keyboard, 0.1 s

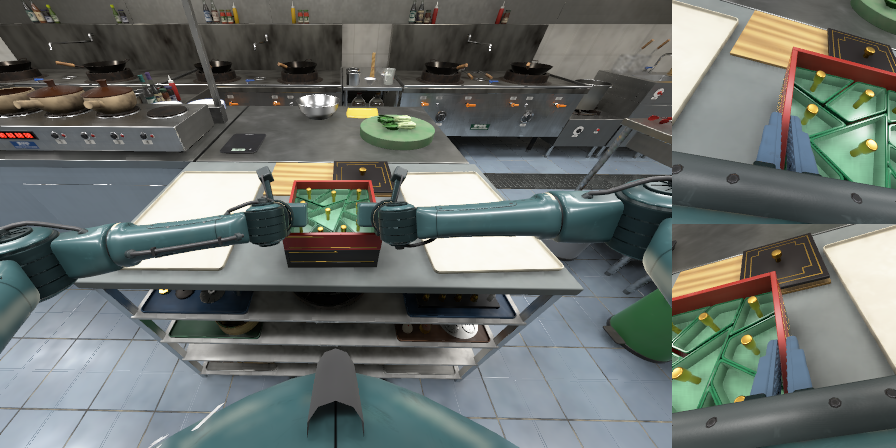R 101 372 470, -1 52 85, 100 1 1, 8. L -118 372 468, -1 53 85, 100 0 1, 8. Base. Head 0 42. Camera 1310, 0 67 74, 100 0 0

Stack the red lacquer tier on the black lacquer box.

R> x7 L> x8
